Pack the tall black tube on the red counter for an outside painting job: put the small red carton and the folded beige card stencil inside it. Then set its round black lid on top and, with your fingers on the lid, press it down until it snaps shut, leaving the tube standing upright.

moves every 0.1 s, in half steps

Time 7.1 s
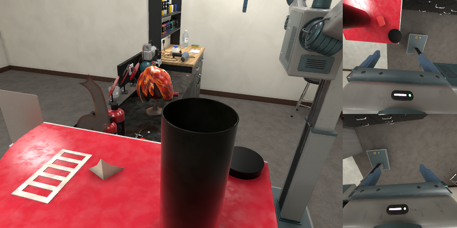C528 R623526675500600500526500597110e707504678 L560501438500600500526500597110e643457402

R501498499 L503498497500500500466
L496512493
L484534485500496497500
L468562473500494494500
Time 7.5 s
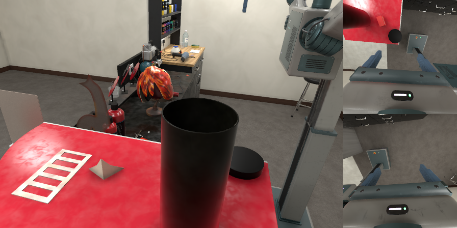C528 R623526675500600500526500597110e707503678 L559504437501600500525500597091e641458401

L454588460499492490500
L442606453499490490500
L438614448499490490500
L438616448498488491500
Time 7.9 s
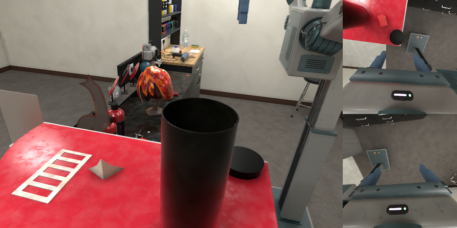C528 R622526675500600500526500597110e707503678 L549520430507600500520499598076e629468393

L444616448498488491500
L448616450498488491500
L451616450498488491500
L451618450499490493500
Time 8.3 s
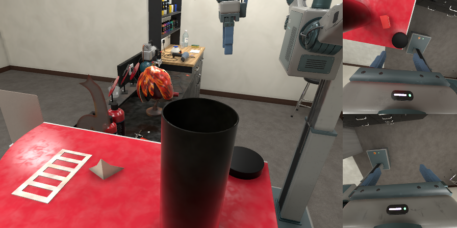C528 R623526675500600500526500597110e707504678 L540540422512599500513499599076e618480386

L451620447498488494500
L452620446499488496500
L457618445499488496500
R504498499 L459618445499488496500
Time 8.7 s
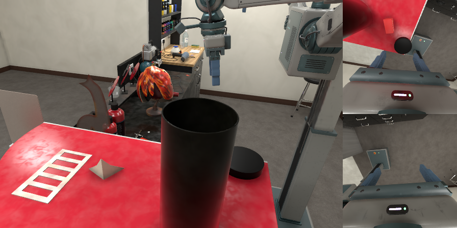C528 R622526675500600500526500597110e707504678 L532559414515599500506499600076e609491383

L462618445497488497500
L466620447497488497500
L469622447499488499500
R503498500 L475624448499488499500
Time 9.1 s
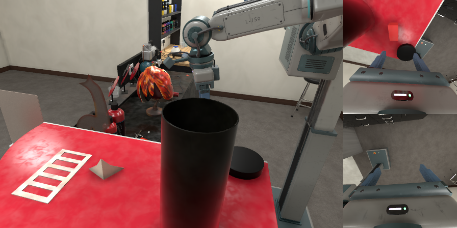C528 R623526675500600500526500597110e707504678 L526579406518598501500499600076e601496384

L479626449499488501500
L486628454499488501500
L492630461499490501500
L502618472499492501500
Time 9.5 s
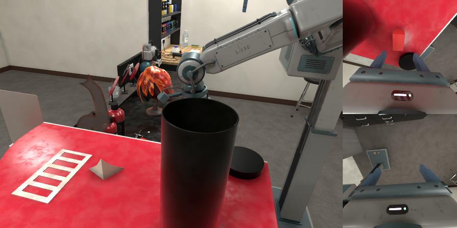C528 R622526674500600500526500597110e707504678 L524598399518598502494499600076e593501386

L507600483
L510568494
L509538498
hold
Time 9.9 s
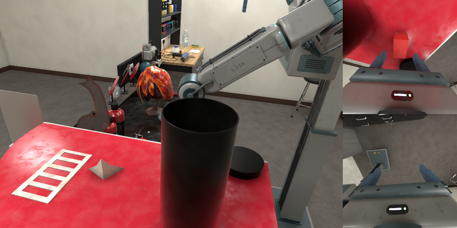C528 R622526674500600500526500597110e707504678 L524611397518598502492500600076e588505387

hold
hold
hold
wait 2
L503494500
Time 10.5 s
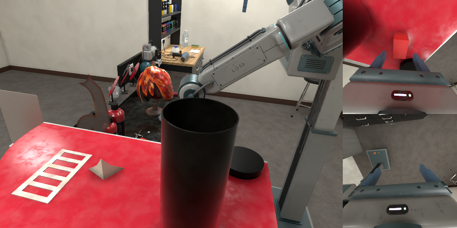C528 R622526674500600500526500597110e707504678 L525612397517598501492500600076e588505388

hold
hold
hold
hold
L503500500
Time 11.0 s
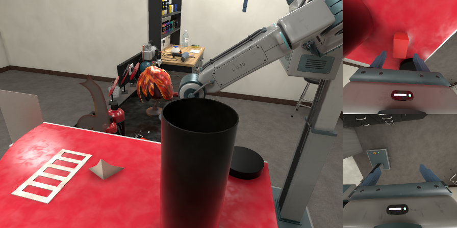C528 R623526674500600500526500597110e707504678 L525612397517598501492500600076e589505387

L506518500500498500500
L510540502
L513562502
L514574504
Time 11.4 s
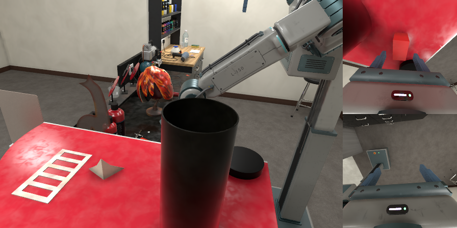C528 R623526674500600500526500597110e707504678 L526617397518598502491500600076e586506389

L514574504
L513564502
L510542502
hold
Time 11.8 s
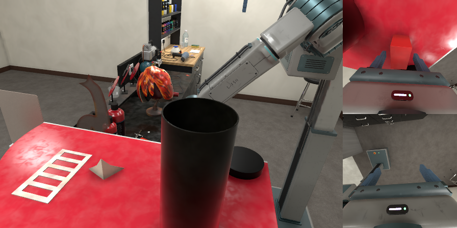C528 R622526674500600500526500597110e707504678 L527627397518598502491500600076e580508392

hold
hold
hold
hold
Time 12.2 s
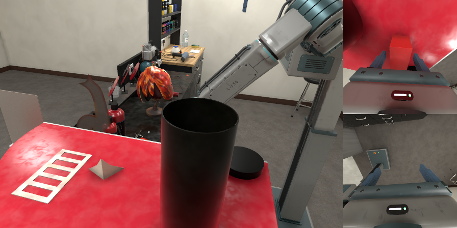C528 R623526674500600500526500597110e707504678 L527629398517598502491500600076e580509392

L503498500500500500466
hold
hold
hold
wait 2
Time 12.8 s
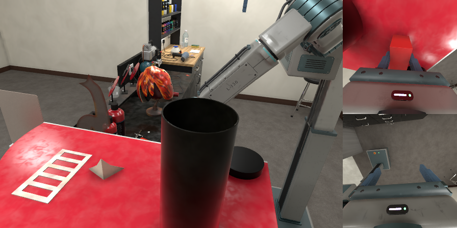C528 R622526674500600500526500597110e707504678 L528629398518598502491500600049e580509392

hold
hold
L500484500
L500458500500500500490
L500424500
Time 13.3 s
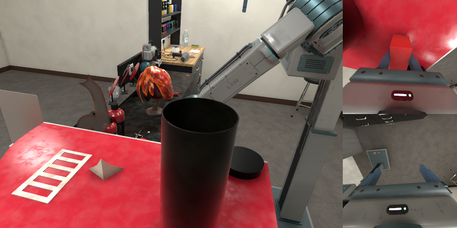C528 R622526674500600500526500597110e707504678 L527626398518598502491500600049e581508391

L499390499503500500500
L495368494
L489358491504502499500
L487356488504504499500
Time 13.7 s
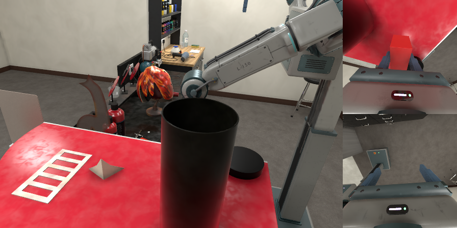C528 R623526674500600500526500597110e707504678 L526606397517598503491498600048e593506384

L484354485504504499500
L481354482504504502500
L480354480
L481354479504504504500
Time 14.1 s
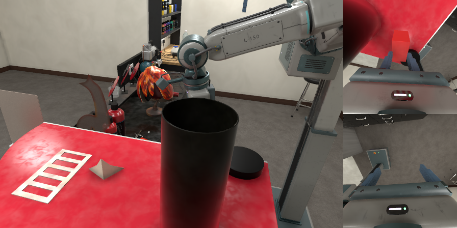C528 R622526674500600500526500597110e707503678 L522583394517598505493496600039e599502382

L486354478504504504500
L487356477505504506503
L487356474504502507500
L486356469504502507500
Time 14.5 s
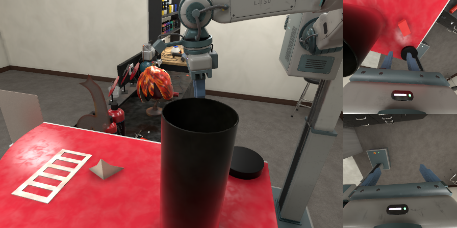C528 R623526674500600500526500597110e707504678 L520560390513599507495493600039e602494384

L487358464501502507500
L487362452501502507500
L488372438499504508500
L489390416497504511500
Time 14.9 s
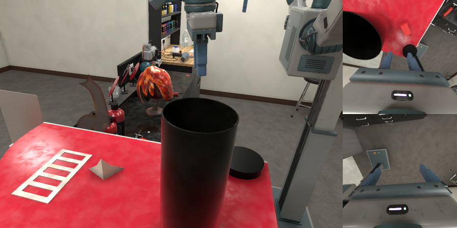C528 R622526675500600500526500597110e707504678 L517539382509599508497493600042e602485389

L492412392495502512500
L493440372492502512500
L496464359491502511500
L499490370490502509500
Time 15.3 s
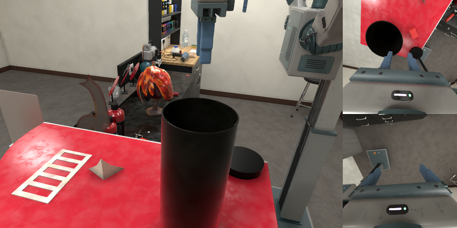C528 R623526675500600500526500597110e707504678 L516529365503600505499495600042e599484391

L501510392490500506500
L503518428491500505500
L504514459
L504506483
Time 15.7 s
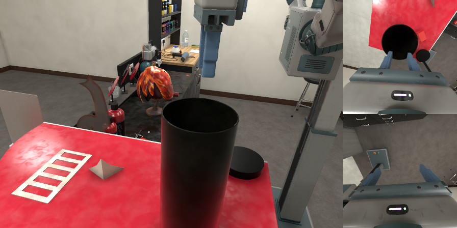C528 R622526674500600500526500597110e707504678 L515532351500600501499499600042e596487391

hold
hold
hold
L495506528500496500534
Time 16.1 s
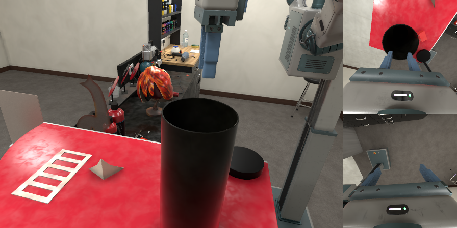C528 R623526674500600500526500597110e707504678 L515532350500600500499500600042e596487391

L490514555501492499500
L483524590500486497500
L482532615500480497500
L482538631499476499500
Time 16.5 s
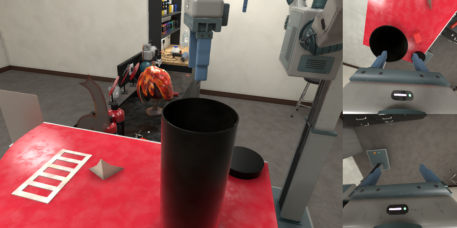C528 R622526674500600500526500597110e707504678 L512536364501600500491500600076e598486391

L485546637500476500500
L488560631500474500500
L491576620500474500500
L497598602500472500500
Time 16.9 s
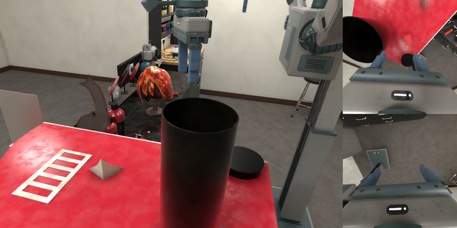C528 R623526675500600500526500597110e707504678 L510544383502600499479502598076e599484391

L504614582501472501500
L509628564503472500500
L515636551503472500500
L518638538503472500500
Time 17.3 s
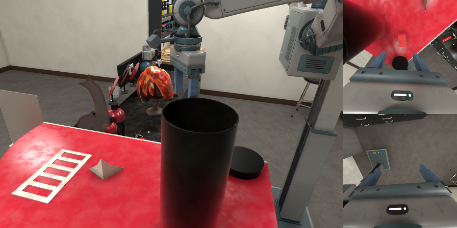C528 R622526675500600500526500597110e707504678 L510564394502600499464501593076e598488389

L519640531501474501500
L520638525501474501500
L520640522500476503500
L520640517500478503500
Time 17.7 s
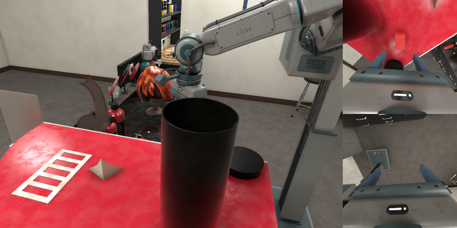C528 R623526674500600500526500597110e707504678 L513590399501600500449501586076e595497387

L516636512500482503500
L514620506500486503500
L508596503500492503500
L507560502
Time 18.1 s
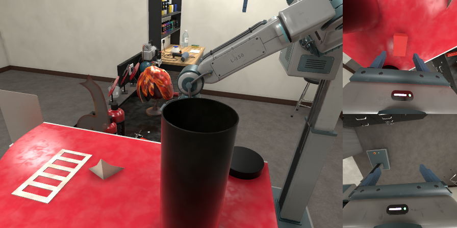C528 R622526674500600500526500597110e707504678 L515609401500600500443500582076e589502388

L504528502
L503508500
hold
hold
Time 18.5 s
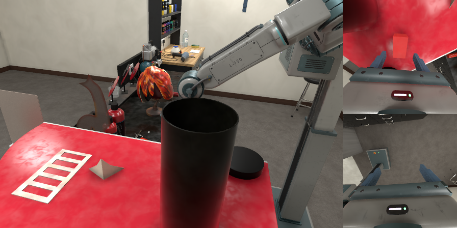C528 R623526674500600500526500597110e707504678 L515611401500600500443500582076e587503389

hold
L501518499500498500500
L503540497500496500500
L503564497500494500500
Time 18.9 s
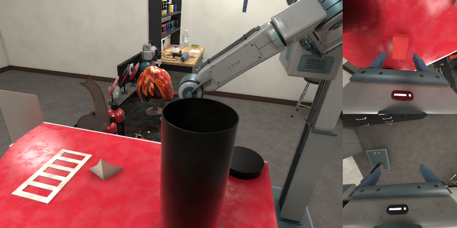C528 R623526674500600500526500597110e707504678 L515615401500600500442500581076e586503390

L500574497
L499572499
L501564499
L501542499
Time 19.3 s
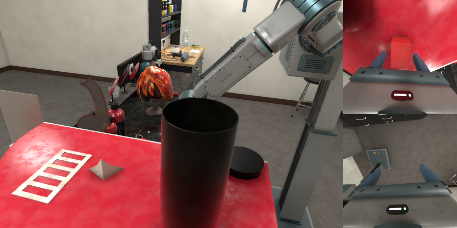C528 R622526674500600500526500597110e707504678 L515627400500600500441500581076e578505395

hold
hold
hold
hold
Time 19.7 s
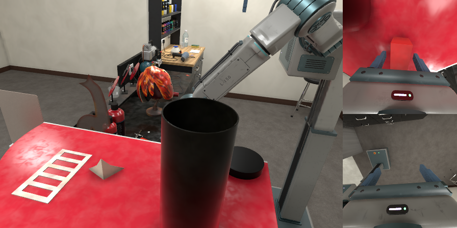C528 R623526674500600500526500597110e707504678 L515629400500600500441500581076e576506396

hold
L501498501500500500466
hold
hold
hold
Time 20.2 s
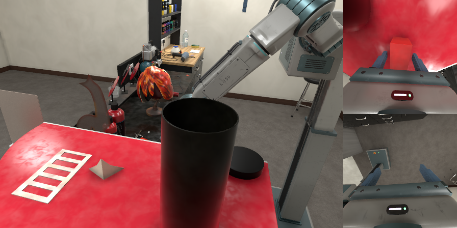C528 R622526674500600500526500597110e707504678 L515629400500600500441500581058e576506397

hold
hold
L501482499
L503456497
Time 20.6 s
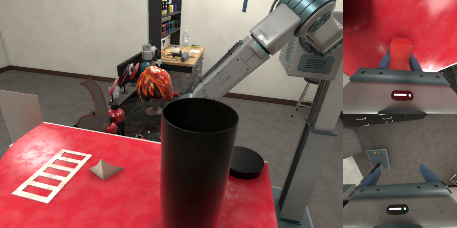C528 R622526674500600500526500597110e707504678 L515629400500600500441500581048e576506396

L501420499503500500490
L497388497504502499500
L492368494504504499500
L485358489503506497500
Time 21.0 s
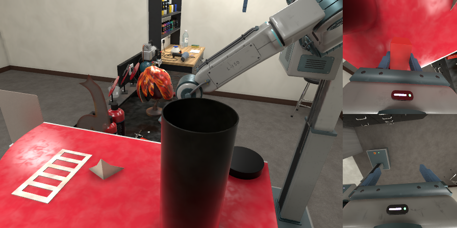C528 R623526674500600500526500597110e707504678 L514611400500600502442499581048e585503390

L481356485504506499500
L477354480504506499500
L476356476506506500500
L478356472506506500500
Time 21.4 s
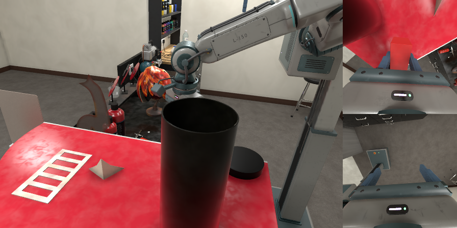C528 R622526674500600500526500597110e707504678 L510591397501600504444497583048e592497388

L479356470504506502500
L481356469503506503500
L482356468503506503500
L484356466
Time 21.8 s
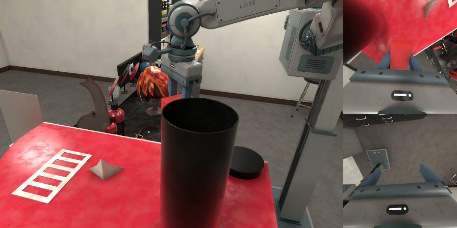C528 R623526674500600500526500597110e707504678 L506566391500600506447494585048e594490390

L485356462501504504500
L491358457
L499364445500504506500
L508370431
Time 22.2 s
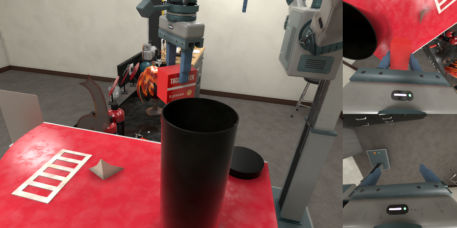C528 R622526675500600500526500597110e707504678 L504543384498600507449493586048e595483394

L522390413497502503500
L533412396494500502500
L543444379493500501500
L547472370492500497500
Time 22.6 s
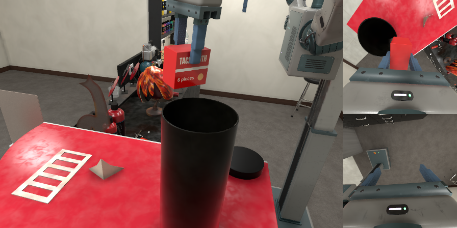C528 R623526675500600500526500597110e707504678 L509530367496600505450494586048e596482394

L547498378492500494500
L538520402492500494500
L528526435493500495500
L518518466
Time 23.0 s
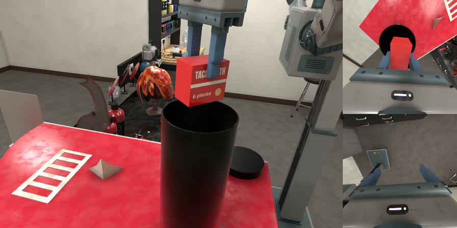C528 R622526674500600500526500597110e707504678 L514532353499600501450498586048e596487391

hold
hold
hold
hold
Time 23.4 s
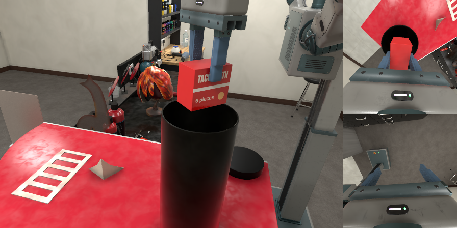C528 R622526674500600500526500597110e707504678 L515533351500600500450500586048e596488391

hold
hold
L501522499
L501548499
L501576499
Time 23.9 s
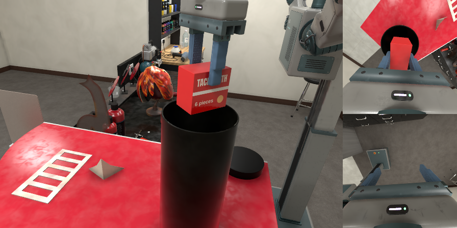C528 R622526674500600500526500597110e707504678 L515535351500600500450500586048e596489390

L504592499
L504600499
L504602499
L503602500
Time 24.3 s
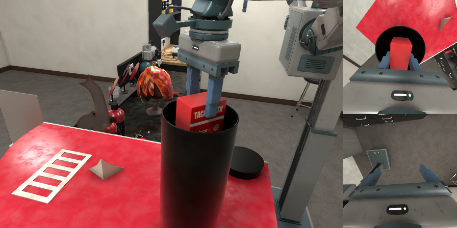C528 R622526674500600500526500597110e707504678 L514550351500600500450500586048e599496385

L504600502500500500500
L504592502
L504576502
L504550502
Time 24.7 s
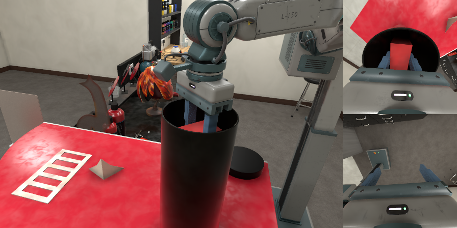C528 R622526674500600500526500597110e707504678 L515568351500600500450500586048e599503382

hold
hold
hold
hold
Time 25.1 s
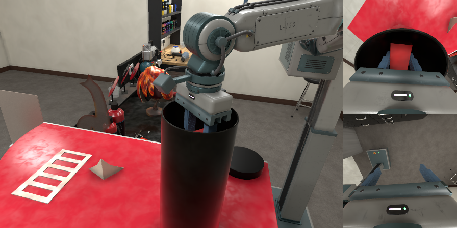C528 R622526674500600500526500597110e707504678 L515571351500600500450500586048e599505381

hold
hold
L501496501500500500514
L503496500500500500509
hold
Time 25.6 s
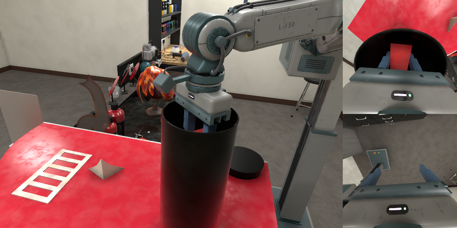C528 R622526674500600500526500597110e707504678 L514571351500600500450500586048e599504382

hold
hold
hold
L501494501
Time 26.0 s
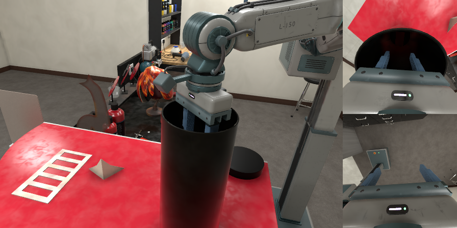C528 R623526674500600500526500597110e707504678 L515571351500600500450500586057e599504382

L501472501
L500446503
L500414503
L501394504
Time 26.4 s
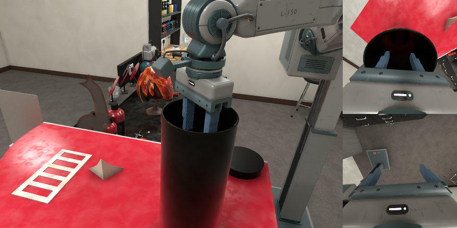C528 R622526674500600500526500597110e707504678 L514563351500600500450500586057e599502383

L502378509497500503500
L502374520493500507500
L499384547488500513500
L495402576485498522500
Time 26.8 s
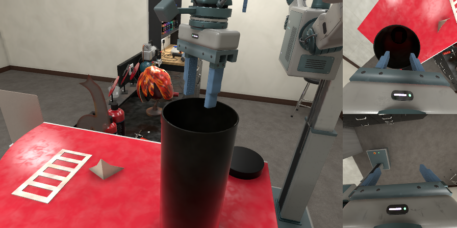C528 R622526674500600500526500597110e707504678 L514546353497600497450501586057e601494385

L491432599483498529500
L489460614481498533500
L483500619482498534500
L476534620487500536500
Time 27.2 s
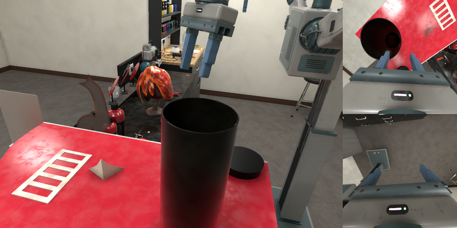C528 R623526675500600500526500597110e707503678 L511538372479597485448502585057e612495380

L468568609489500536500
L463590594492500534500
L461606577494500529500
L461614564495500528500
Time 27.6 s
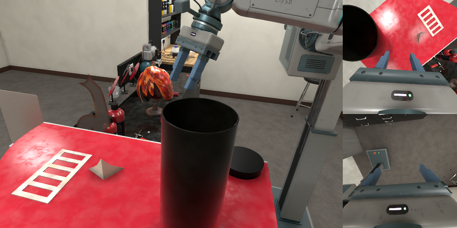C528 R622526674500600500526500597110e707503678 L505553387462590480448497585057e613512374

L461622553496500525500e474668489
L460626546497498524500e473676500
L461624540497496521500
L462622536499496520500
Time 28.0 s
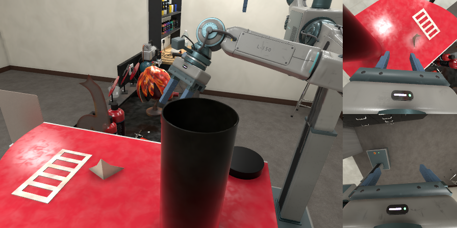C528 R623526674500600500526500597110e707504678 L499573395451584478448491585057e609539373

L461616535500494516500
L457610530502494514500
L444606531502492509500
L432600531502490506500
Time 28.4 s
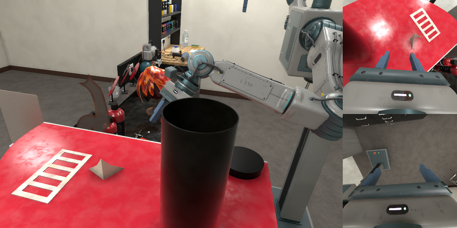C528 R623526674500600500526500597110e707504678 L491591399446581477446487583057e604567381

L413592534503486497500
L400582535505484490500
L392568535507484483500
L392554532505484479500
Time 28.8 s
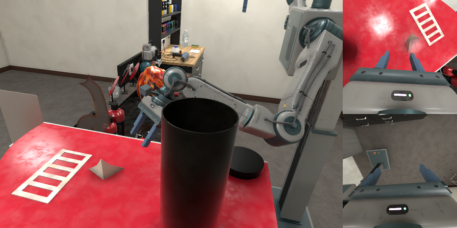C528 R622526674500600500526500597110e707504678 L475605404452585476438487577057e588591404

L399540528506484476500
L412530525506486473500
L428526518505488472500
L444526515505490472500
